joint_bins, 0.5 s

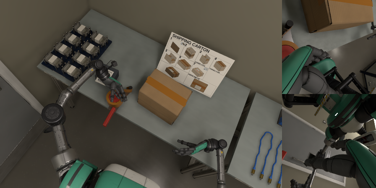R joints 54 48 -49 75 -24 101 5, 459 -139 981, 14 99 0, -98 14 14, 71, tips 64 32 119, 22 115 120, 4 122 121, -15 125 114, -34 113 96. L joints 107 55 -103 65 -35 95 -155, 493 254 1040, -73 -63 -28, -59 36 72, 96, tips 15 13 123, 21 -104 125, 4 -106 125, -12 -107 121, -28 -104 102. Torso joints 230. Base. Camera 96 20 2122, 41 12 -91, 44 -90 8

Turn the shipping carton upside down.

128 128 128 127 128 128 128 255 117 120 126 128 127 128 128 123 129 128 122 130 130 125 129 128 128 128 127 128 128 128 255 128 128 128 128 128 128 128 128 128 128 128 128 128 128 128 128 128 128 128
